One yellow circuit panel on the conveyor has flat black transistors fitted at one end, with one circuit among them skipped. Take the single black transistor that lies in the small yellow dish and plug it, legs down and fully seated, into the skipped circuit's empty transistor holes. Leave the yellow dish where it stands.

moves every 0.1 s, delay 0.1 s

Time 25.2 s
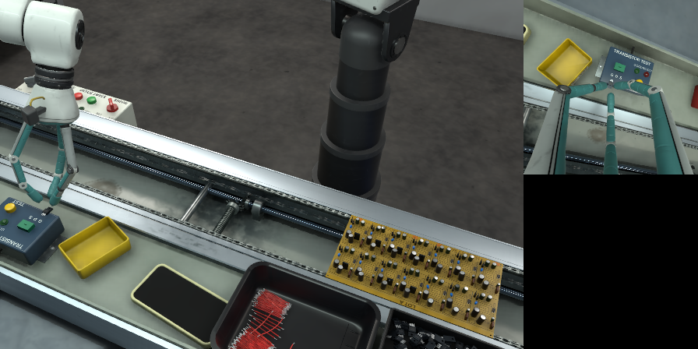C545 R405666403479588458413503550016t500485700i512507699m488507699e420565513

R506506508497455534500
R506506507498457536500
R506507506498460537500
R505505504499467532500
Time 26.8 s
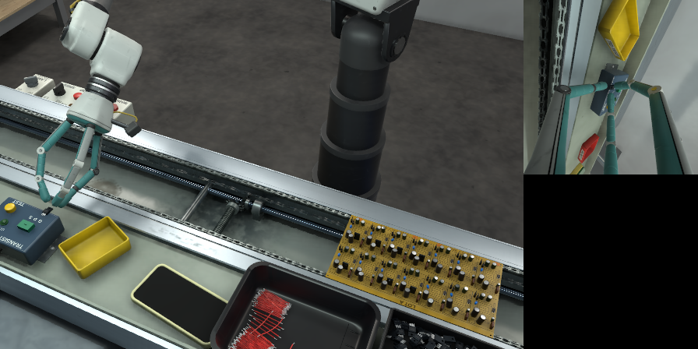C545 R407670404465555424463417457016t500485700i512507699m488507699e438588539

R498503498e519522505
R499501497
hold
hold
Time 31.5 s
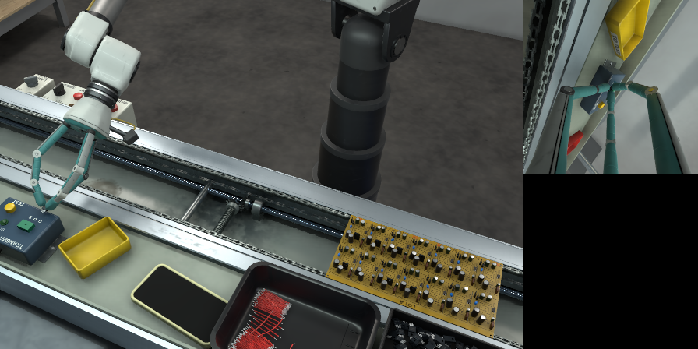C545 R405669401463550422479413455005t500492699i508505699m492505699e446598540

R502495500
hold
Rt500505498i498497499
Rt500504499i500498500m503497499
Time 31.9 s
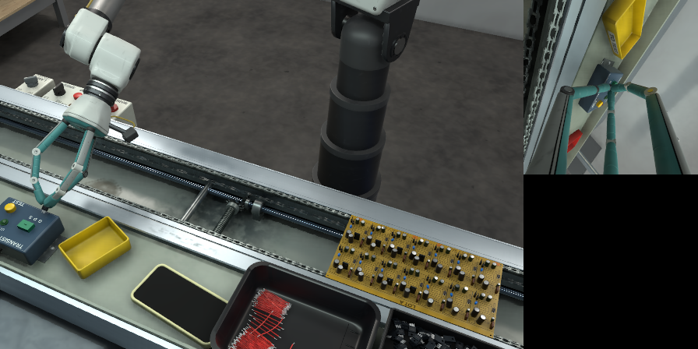C545 R405668401463550421479413455002t500492699i505504698m494504698e446598541

R501499500
Rm502496499
R501497500501503496500
R502493501501507488500
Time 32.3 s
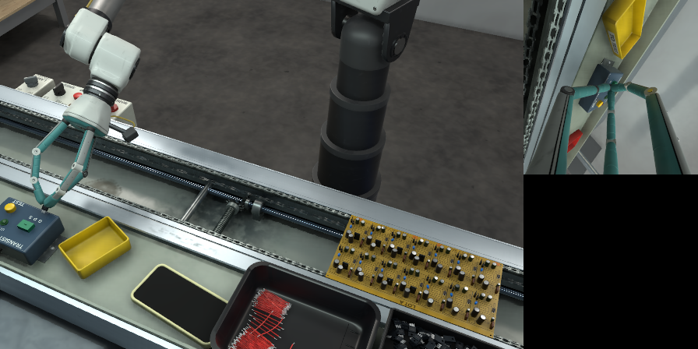C545 R405668402463550422479413455002t500492699i506504698m494504699e446597541

R503488501502514478500e489489496
R505485501503521468500
R508482500504527461500i500497500
R511481499505531459500
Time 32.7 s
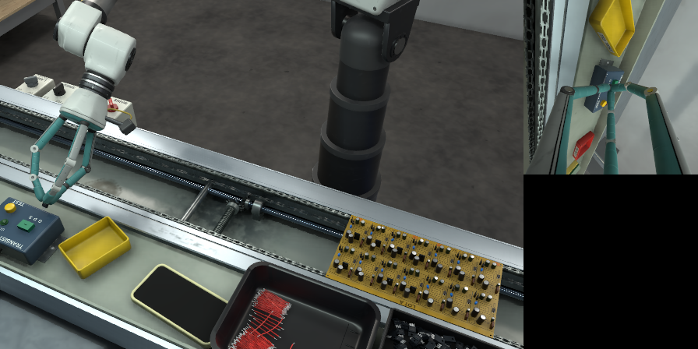C545 R405666402464559427456421458002t500492699i506504698m493504699e444596539

R514481498506534459500t500505498m503496499
R515482498507536461500i501498500m502496499
R517483497508539464500
R518484496509541466500
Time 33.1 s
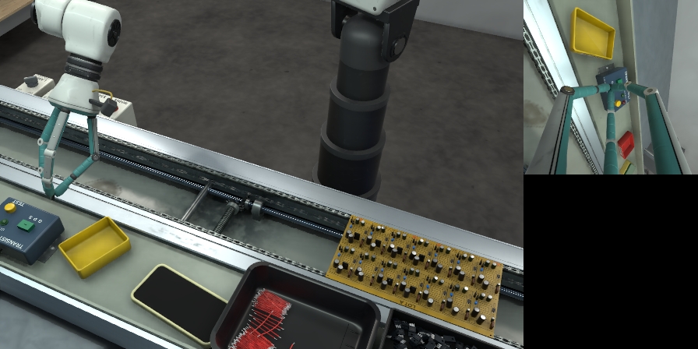C545 R409661403472577443414454480002t500492699i506504699m494504699e442598532

R520485494510542469500
R520486493512544471500i499497499
R522488492513545474500
R524489492515546477500i496497498m503498499
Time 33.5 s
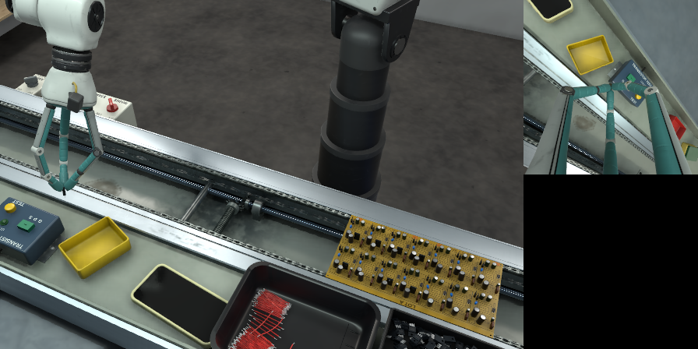C545 R415658403482591463403490522002t500493698i508504699m493503699e440605517

R526490491516547480500t500503499e494501441
R527491490517548482500e486487444
R527492490516550486500i497498499e480476453
R528494491513551490500i497497499e480472464
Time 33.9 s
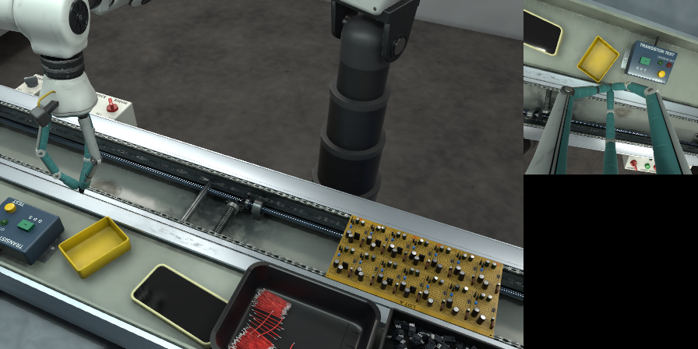C545 R424655401493599486427504568002t500493698i508503699m494503699e438606497

R529496492508550494500i496497498e482473476
R529497493504548497500t500504499i495496498m504498498e487478486
R526499494501542498500e494489491
R521499495500533499500e498496494
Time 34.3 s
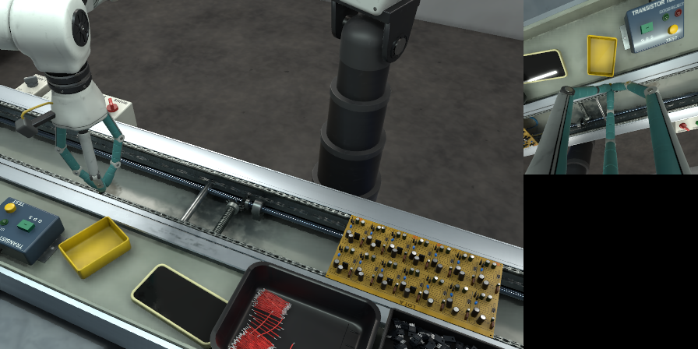C545 R434654399498600500475500597001t500493698i507503699m494503699e432598487

R515500496500522499500e499499497
R509499498t500502500i497498499m502499500
hold
Rt500502499
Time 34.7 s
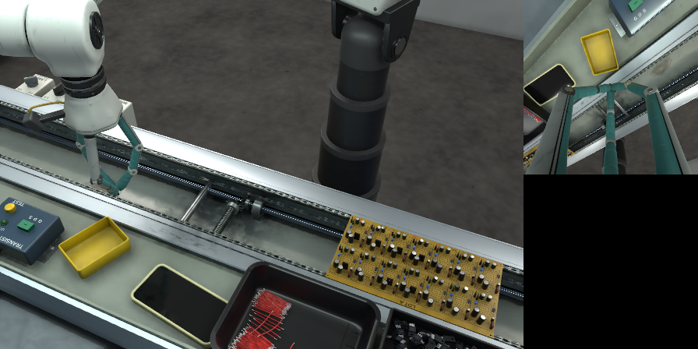C545 R439654398500600501506499600001t500493699i507503699m494503698e432597485

Rm502498499
hold
B499500501
B496498509
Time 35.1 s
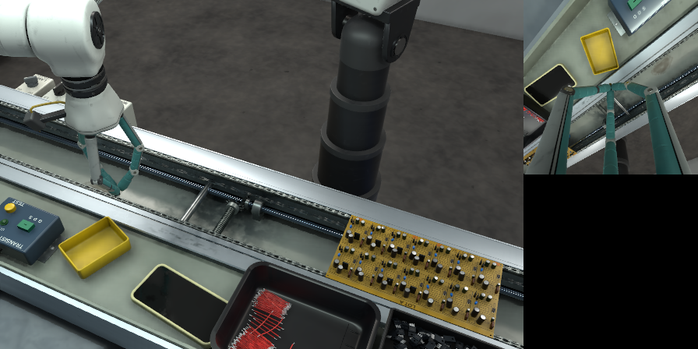C545 R439654398500600501506499600002t500493698i508503699m494503699e432597485

B490495524
B483492541
B477489555
B474486564
